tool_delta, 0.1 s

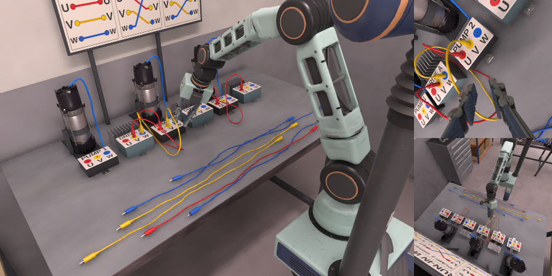R -115 586 978, -41 89 22, 91 39 13, 25. Base. Camera 715, -2 56 83, 100 4 0

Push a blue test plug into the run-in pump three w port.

R483503492500487524500 B500500500
